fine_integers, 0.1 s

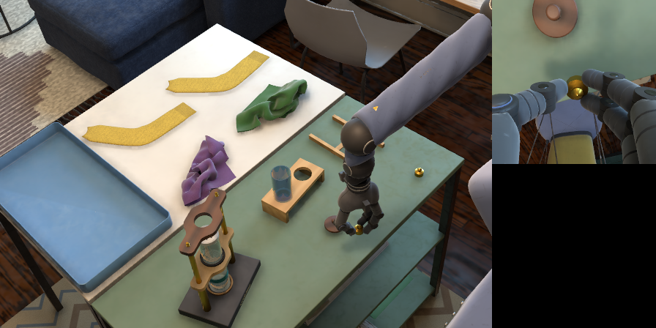R 605 -129 75, 0 0 -100, -21 -98 0, 14, tips 0 -19 176, 15 18 178, -15 19 178. Camera -234 614 1576, 60 -31 -73, -56 -82 -11
60492,-12927,7528,31229,-3299,61,1449,0,-1855,17635,1517,1792,17776,-1517,1897,17797

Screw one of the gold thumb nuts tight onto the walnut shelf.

60996,-11821,11649,31337,-2351,8,11,0,-633,17181,1517,848,17461,-1517,851,17449
